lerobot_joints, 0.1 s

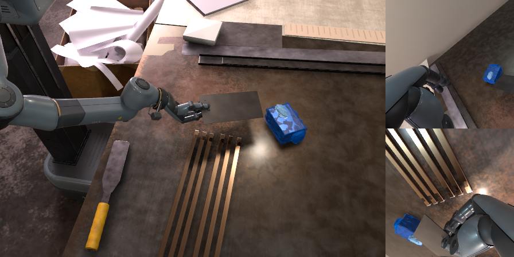R joints 33 63 -76 100 -21 -23 -81, 617 -180 129, 94 35 3, 0 7 -100, 0, tips 17 41 123, 24 53 124, 6 53 124, -13 51 121. L joints 88 61 -56 119 73 -94 76, 551 63 503, 0 0 -100, -100 0 0, 96, tips 17 13 122, 29 -106 123, 6 -107 125, -18 -107 121. Torso joints 735. Camera 687 -806 868, -10 59 -80, 99 17 -1
{"right_j1.pos": 33.3, "right_j2.pos": 63.5, "right_j3.pos": -75.8, "right_j4.pos": 99.8, "right_j5.pos": -20.9, "right_j6.pos": -23.1, "right_j7.pos": -80.6, "right_grip.pos": 0, "right_thumb_x.pos": 16.7, "right_thumb_y.pos": 40.6, "right_thumb_z.pos": 122.7, "right_index_x.pos": 24.0, "right_index_y.pos": 53.1, "right_index_z.pos": 124.3, "right_middle_x.pos": 5.6, "right_middle_y.pos": 52.6, "right_middle_z.pos": 124.2, "right_ring_x.pos": -12.9, "right_ring_y.pos": 51.0, "right_ring_z.pos": 120.8, "left_j1.pos": 88.4, "left_j2.pos": 60.8, "left_j3.pos": -55.9, "left_j4.pos": 119.4, "left_j5.pos": 73.1, "left_j6.pos": -94.2, "left_j7.pos": 75.5, "left_grip.pos": 100, "left_thumb_x.pos": 16.8, "left_thumb_y.pos": 12.6, "left_thumb_z.pos": 122.0, "left_index_x.pos": 29.1, "left_index_y.pos": -106.0, "left_index_z.pos": 123.5, "left_middle_x.pos": 5.6, "left_middle_y.pos": -106.9, "left_middle_z.pos": 124.6, "left_ring_x.pos": -18.0, "left_ring_y.pos": -107.0, "left_ring_z.pos": 121.0, "t1.pos": 735.0}

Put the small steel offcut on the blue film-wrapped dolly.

{"right_j1.pos": 41.0, "right_j2.pos": 57.7, "right_j3.pos": -79.2, "right_j4.pos": 91.8, "right_j5.pos": -12.9, "right_j6.pos": -23.3, "right_j7.pos": -82.7, "right_grip.pos": 0, "right_thumb_x.pos": 20.9, "right_thumb_y.pos": 67.6, "right_thumb_z.pos": 109.3, "right_index_x.pos": 23.0, "right_index_y.pos": 36.9, "right_index_z.pos": 116.7, "right_middle_x.pos": 5.6, "right_middle_y.pos": 45.1, "right_middle_z.pos": 120.1, "right_ring_x.pos": -13.0, "right_ring_y.pos": 48.4, "right_ring_z.pos": 119.8, "left_j1.pos": 88.4, "left_j2.pos": 60.8, "left_j3.pos": -55.9, "left_j4.pos": 119.4, "left_j5.pos": 73.1, "left_j6.pos": -94.2, "left_j7.pos": 75.6, "left_grip.pos": 100, "left_thumb_x.pos": 16.8, "left_thumb_y.pos": 12.6, "left_thumb_z.pos": 122.0, "left_index_x.pos": 29.1, "left_index_y.pos": -106.0, "left_index_z.pos": 123.5, "left_middle_x.pos": 5.6, "left_middle_y.pos": -106.9, "left_middle_z.pos": 124.6, "left_ring_x.pos": -18.0, "left_ring_y.pos": -107.0, "left_ring_z.pos": 121.0, "t1.pos": 735.0}
